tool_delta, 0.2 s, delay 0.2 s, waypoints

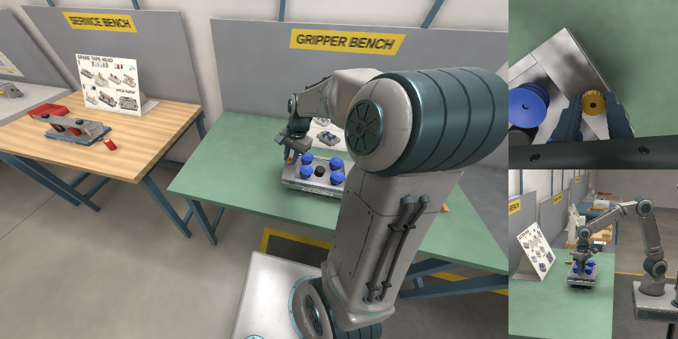R 141 474 468, 0 100 0, -73 0 68, 25. Base. Head 14 49. Camera 589, 0 75 66, 100 0 0

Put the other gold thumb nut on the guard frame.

R500500503500500501475 B500500500 E499500
